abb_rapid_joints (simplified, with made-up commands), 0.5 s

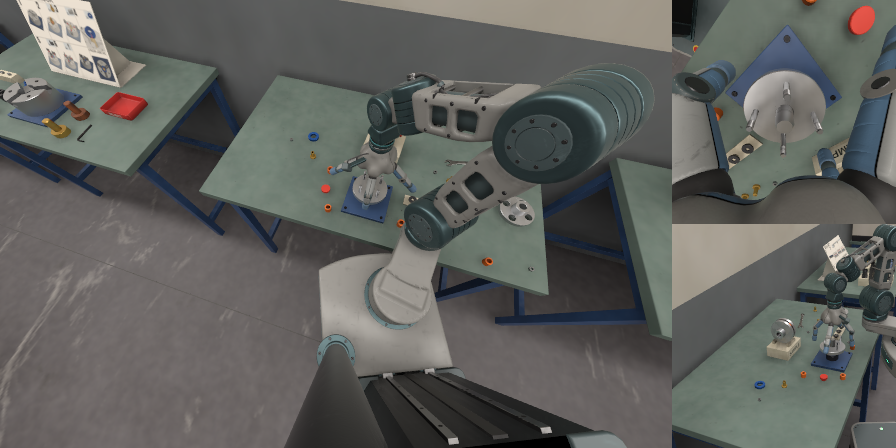R joints 32 -59 -15 142 0 53 47, 397 12 105, 0 0 -100, 94 -35 0, 145, tips 0 -82 158, 124 0 139, 0 82 158, -124 0 138. Torso joints 585. Base. Camera 0 158 684, 42 -4 -91, -9 -100 0
MoveAbsJ [31.7,-59.0,-14.6,141.6,0.3,52.9,47.3], v10, fine, tool0;
g_MoveTo 145.1;
Set_thumb [0.0,-81.9,157.9];
Set_index [123.5,0.0,138.6];
Set_middle [0.0,82.3,158.1];
Set_ring [-124.0,0.0,138.2];
Set_torso [585.0];
Set_base [0.0,0.0,0.0];

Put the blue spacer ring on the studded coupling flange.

MoveAbsJ [27.8,-54.0,-4.5,124.8,-0.4,59.7,48.8], v150, fine, tool0;
g_MoveTo 105.6;
Set_thumb [0.0,-60.0,157.4];
Set_index [123.4,0.0,138.6];
Set_middle [0.0,62.0,157.6];
Set_ring [-123.7,0.0,138.8];
Set_base [0.2,0.0,0.0];
